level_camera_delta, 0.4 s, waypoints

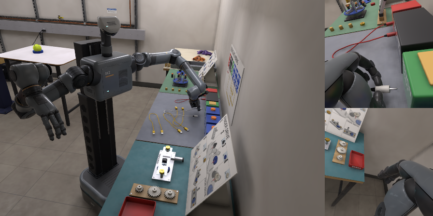R -399 473 711, 0 100 0, 78 0 -63, 96, tips 17 -13 122, 29 106 123, 6 107 125, -18 107 121. L 298 757 1444, 38 92 -1, 18 -9 -98, 0, tips 16 -33 107, 25 -55 108, 6 -45 63, -14 -43 56. Base. Camera 789, 2 46 89, 100 -4 0

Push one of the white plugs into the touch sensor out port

R500500500 L514500497500500500499t502492497i499507497m500500500r500500500 B500500500
